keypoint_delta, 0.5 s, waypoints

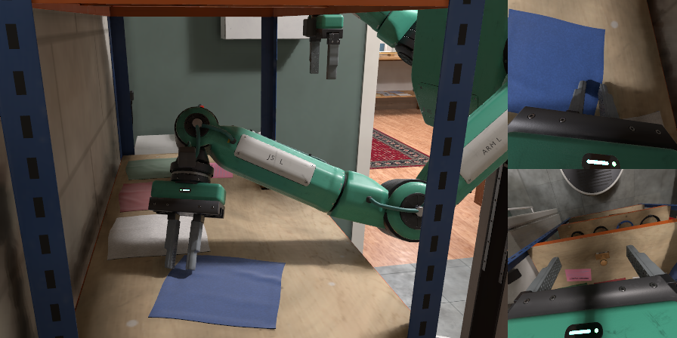R 156 105 1057, 0 100 0, 18 0 -98, 110. L -112 349 620, -9 84 -53, -99 0 15, 22. Camera 367, 0 31 95, 100 0 0

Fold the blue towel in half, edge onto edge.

R500500500 L500506501501500499500499498
